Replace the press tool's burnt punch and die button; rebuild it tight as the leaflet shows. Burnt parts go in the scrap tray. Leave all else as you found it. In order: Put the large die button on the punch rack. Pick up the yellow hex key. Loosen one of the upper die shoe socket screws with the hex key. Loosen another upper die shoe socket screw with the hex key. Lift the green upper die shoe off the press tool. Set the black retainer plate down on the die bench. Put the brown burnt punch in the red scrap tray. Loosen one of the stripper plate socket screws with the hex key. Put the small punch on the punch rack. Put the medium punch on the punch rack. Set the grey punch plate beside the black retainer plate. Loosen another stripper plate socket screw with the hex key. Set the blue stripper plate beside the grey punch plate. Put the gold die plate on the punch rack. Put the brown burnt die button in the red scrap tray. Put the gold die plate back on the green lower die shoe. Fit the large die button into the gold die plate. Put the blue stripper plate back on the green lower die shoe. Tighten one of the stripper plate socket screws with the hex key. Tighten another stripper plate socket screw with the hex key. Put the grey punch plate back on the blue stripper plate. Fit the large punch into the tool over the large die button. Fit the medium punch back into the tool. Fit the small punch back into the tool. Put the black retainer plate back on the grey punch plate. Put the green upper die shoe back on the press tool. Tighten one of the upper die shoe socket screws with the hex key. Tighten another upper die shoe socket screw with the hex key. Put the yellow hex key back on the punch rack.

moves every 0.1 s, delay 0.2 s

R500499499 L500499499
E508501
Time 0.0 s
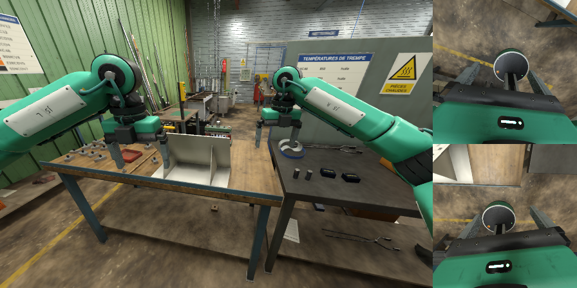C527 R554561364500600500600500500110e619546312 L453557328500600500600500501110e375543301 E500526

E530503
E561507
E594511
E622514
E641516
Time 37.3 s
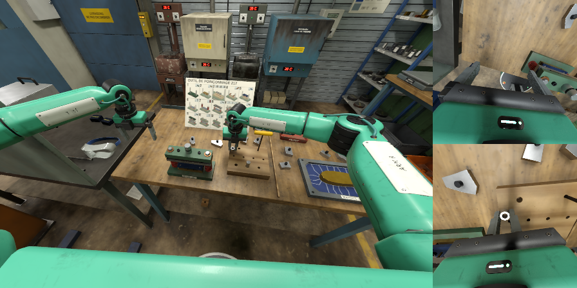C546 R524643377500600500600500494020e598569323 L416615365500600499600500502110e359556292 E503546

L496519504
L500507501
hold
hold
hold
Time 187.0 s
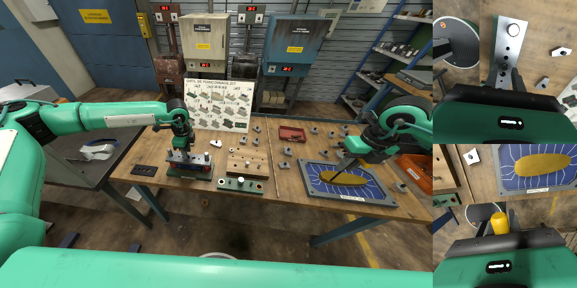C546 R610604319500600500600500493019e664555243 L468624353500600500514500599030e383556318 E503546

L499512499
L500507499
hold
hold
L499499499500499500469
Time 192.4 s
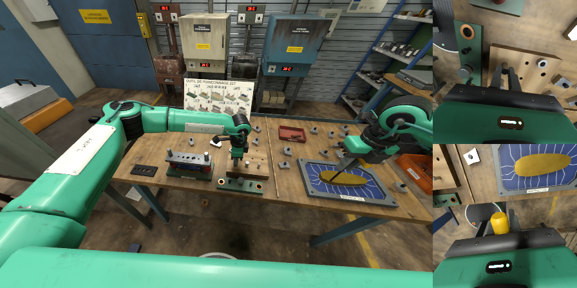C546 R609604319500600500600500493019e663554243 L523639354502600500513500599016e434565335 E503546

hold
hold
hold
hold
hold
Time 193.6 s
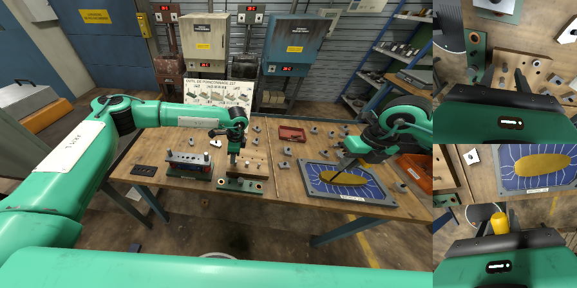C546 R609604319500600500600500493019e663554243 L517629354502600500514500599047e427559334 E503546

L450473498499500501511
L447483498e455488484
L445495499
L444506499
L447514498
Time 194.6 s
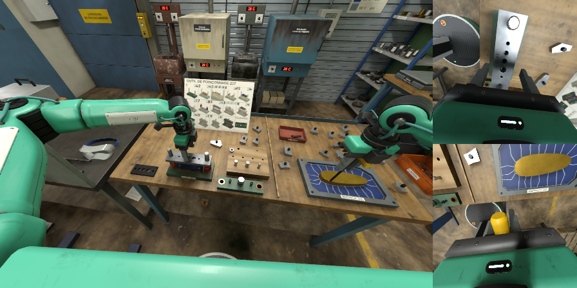C546 R610603319500600500600500493019e664555243 L470623353501600499514501599070e385555319 E503546

hold
hold
hold
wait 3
L499510498
L500519497
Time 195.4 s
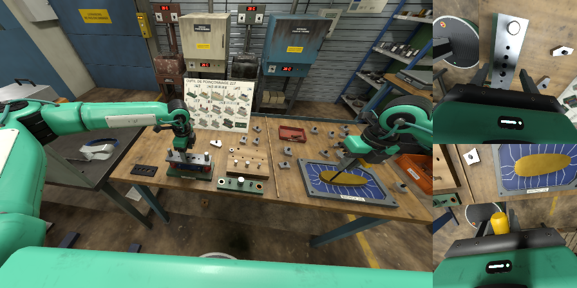C546 R610603319500600500600500493019e664554243 L469625353500600499514501599070e384556318 E503546

L500517498
L499508499
L499503499
hold
hold
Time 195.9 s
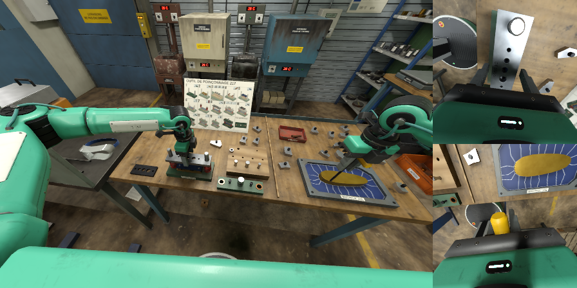C546 R610603319500600500600500493019e664554243 L469631352500600499514501599070e384559319 E503546

L499500499500500500460
L499500499500500500460
L499499499501500500460
L499499499501500500490
L499498499500500500490
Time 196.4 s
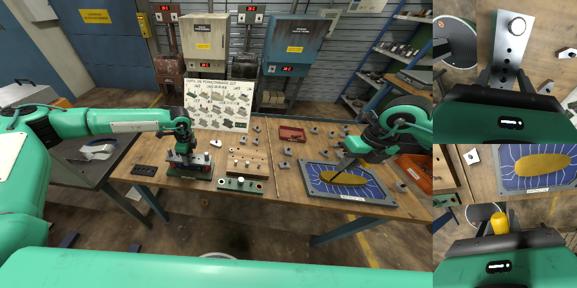C546 R610603319500600500600500493019e664555243 L469631352500600499514501599056e384559319 E503546

L499496499500500500490
L499491499
Re500499501 L499479499e500488500
L499465499e499481499
L499459499
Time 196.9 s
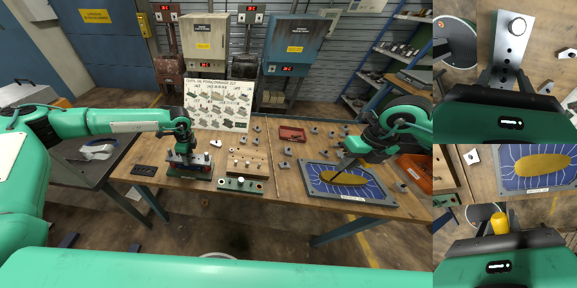C546 R610603319500600500600500493019e664554243 L469631352500600499514501599056e384559318 E503546

L499461499
L499472499
hold
L499494500
hold
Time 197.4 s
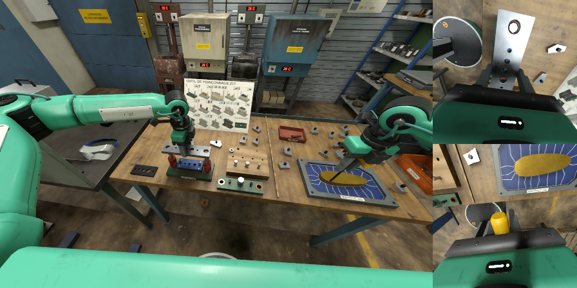C546 R610604319500600500600500493019e664554243 L469615352500600500514500599056e383551318 E503546

L496494499
L482487498
L464481498
L451485497
L445493497e466500469
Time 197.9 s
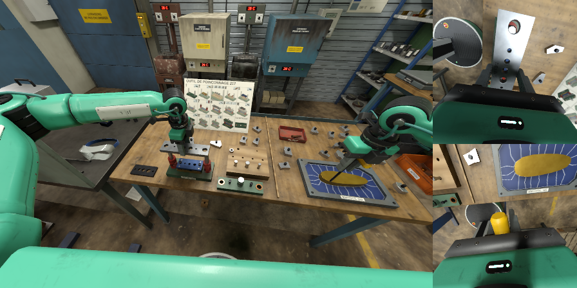C546 R610604319500600500600500493019e663554243 L466614352500600500514500599056e381550316 E503546

L444497498e467502467
L444497498e467503464
L445497498e471504465
L446499498e475503466
L451508498e480505470
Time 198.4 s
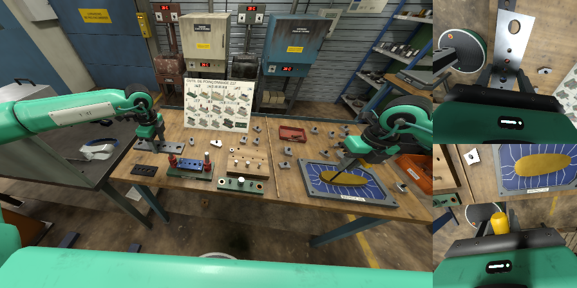C546 R610603319500600500600500493019e664554243 L438611351501600500514500599056e363551298 E503546

L459519498
L472534498
L484544499
L490549499
L492548499e501512502
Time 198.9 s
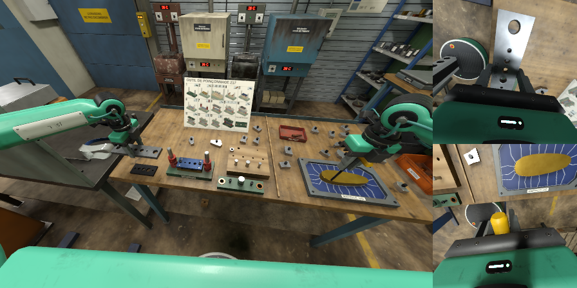C546 R610602319500600500600500493019e664554243 L415620351501600500514500599056e352554283 E503546

L494542498e504511506
L497533498e503510505
L500522498e503508505
L501511499e504505506
L502504499e503501505
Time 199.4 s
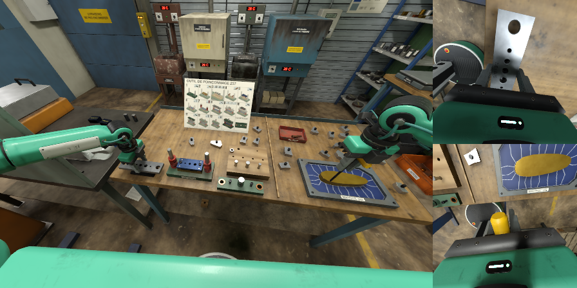C546 R610603319500600500600500493019e664554243 L410646350500600499514501599056e353563284 E503546

L501503498
hold
hold
hold
L500503499500500500514
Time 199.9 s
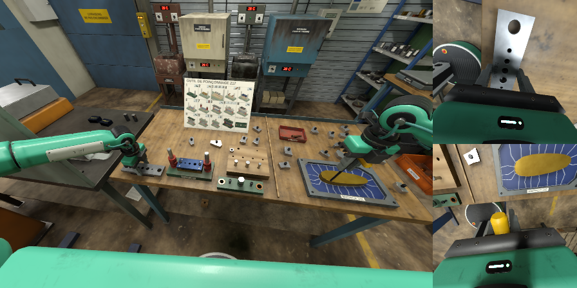C546 R610603319500600500600500493019e664554243 L410651351500600500514500599056e353564285 E503546

L500503499500500500512
hold
hold
hold
hold
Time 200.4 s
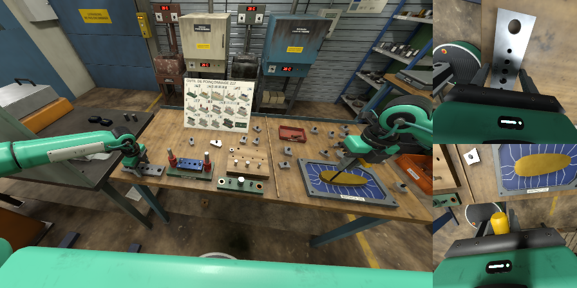C546 R610603319500600500600500493019e664554244 L410652351500600500514500599068e353564285 E503546

R482489503500514500500 L500493499
R463481508500530500500 L500486500500502500500
R450483511500539500500 L498475506500514500500
R446492512500543500500 L497468512500528500500
R445496512500545500500e481483552 L498469515500536500500
R445496512500545501500 L499474517500540500500
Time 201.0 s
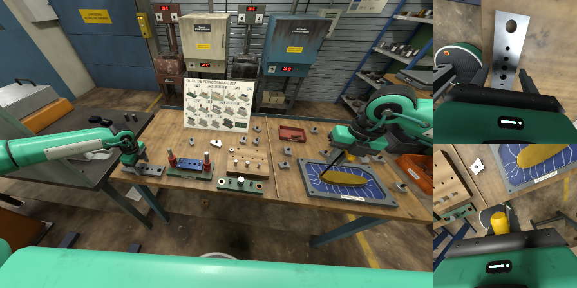C546 R597598323500600500591500458019e661550256 L410646352500600500523500597068e353562285 E503546

R445496512500545501500 L498478517500542500500
R445497513501546501500 L498479518500542500500
R445496513501546500500e466485548 L498479517500541500500e506492512
R445496512500545501500e461483546 L499481517501540500500e507491511
R445496512500545501500e458483543 L499489515501536500500
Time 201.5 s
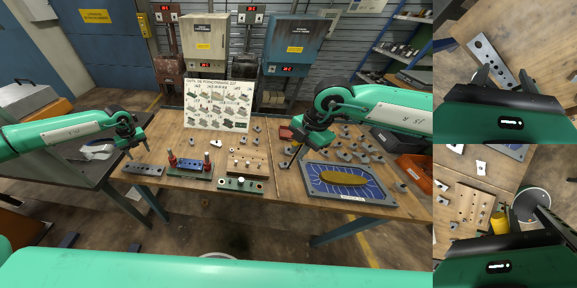C546 R568597330501600500530500405019e648543283 L409633361500600500582500558068e355559288 E503546

R445496512501546500500 L499499511500530500500
R445496513501546500500 L499502506500517500500
R445496513500546501500 L500501502500506500500
R446496512500546501500e450487529
R446496512501546500500e449484525
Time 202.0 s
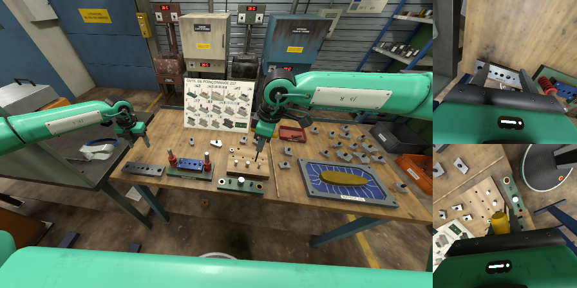C546 R538595337501600500449500414019e625534306 L408629368500600500600500504068e358557292 E503546

R446496512501546500500
R446495512500545500500
R446496513500545500500
R447498513501545500500
R447503512501545500500
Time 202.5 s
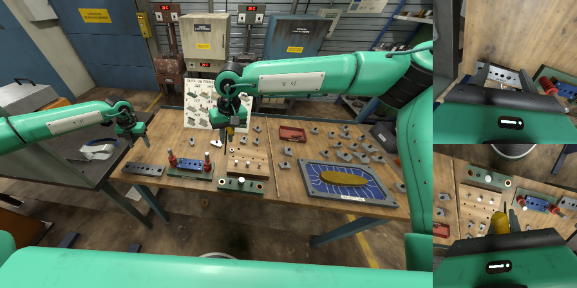C546 R509593344501600500402501481019e597527319 L408629368500600500600500503068e358557292 E503546

R448508511501544501500
R451518511501542501500
R455527511500540500500
R456531511500538500500
R458531511501536500500
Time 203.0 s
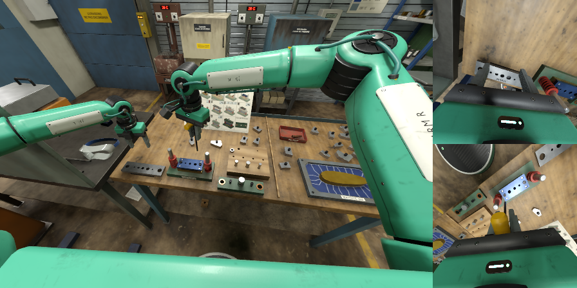C546 R480597351500600500419500558019e568525324 L409629368500600500600500503068e359557292 E503546

R469531507501527500500
R481529504501518501500
R493521502
R499511501500503501500
hold
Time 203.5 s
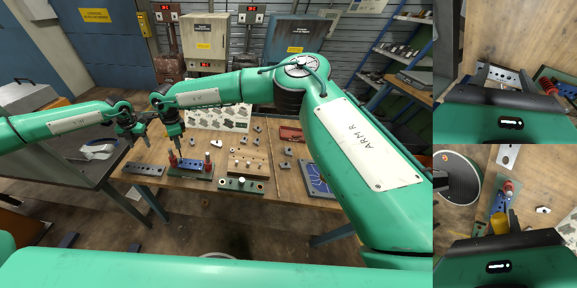C546 R461614356501600500461500592019e546535324 L409629368500600500600500503068e359557292 E503546

R502500499
hold
hold
hold
hold
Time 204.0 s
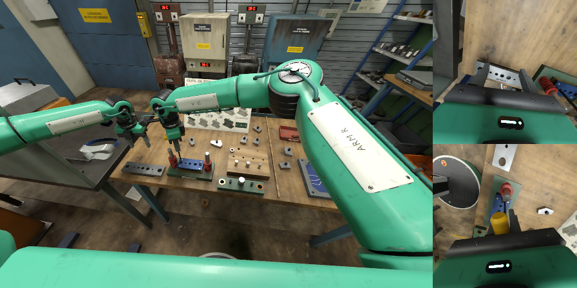C546 R461617356500600500464500593019e545537325 L409629368500600500600500503068e359557292 E503546

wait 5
R503499498 L502498498
hold
L502498499
hold
hold
R500501495
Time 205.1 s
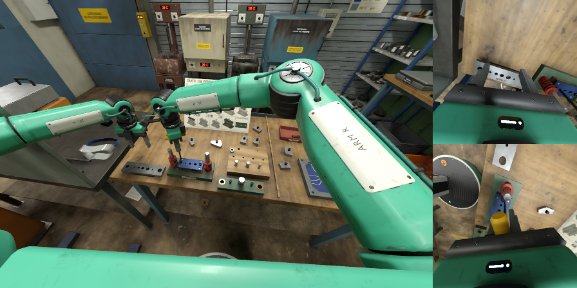C546 R461617356500600500464500593019e545537325 L409629368500600500600500503068e359557292 E503546

R500504491501499500500
R500507493
R501506497
R501504498
hold
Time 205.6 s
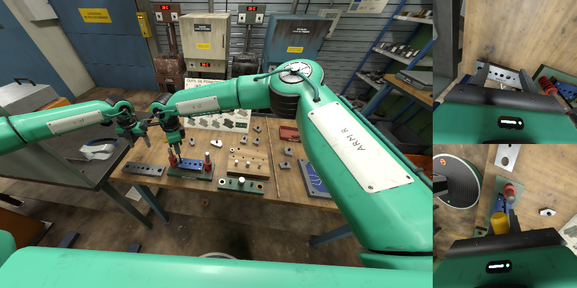C546 R461620354500600501463499593019e545537325 L409629368500600500600500503068e359557292 E503546

hold
R501500499500478500500
R501501499500456500500
R501501500500446500500
R501501500500445501500
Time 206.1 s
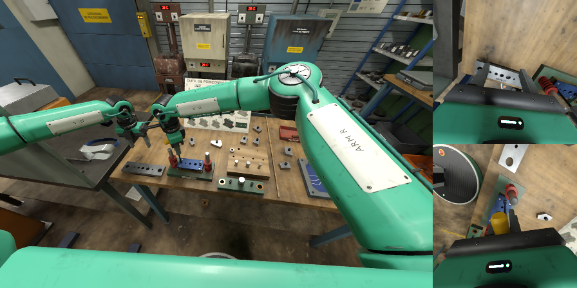C546 R461620354500600501444500583019e545538325 L409629368500600500600500503068e359557292 E503546

R501501500500445501500
R501501500500445501500
R500501500501445501500
R500501500501446501500e499508501
R500501500501446501500
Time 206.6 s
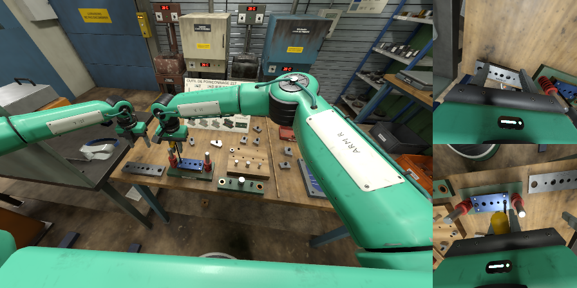C546 R461620354500600500400500498019e547544326 L409629368500600500600500503068e359557292 E503546

R500500500501445501500
R500500500501445501500
R500500500501445502500
R500500500500445502500
R500500500500445502500
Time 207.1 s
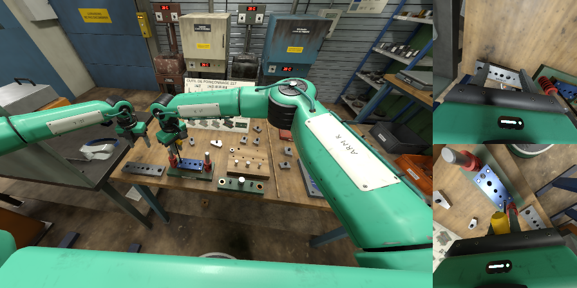C546 R461620354501600500448501415019e547547327 L409629368500600500600500503068e359557292 E503546

R500500500501445502500
R500500499501445502500
R500500499500446501500
R500500499500446501500
R500500499500445501500
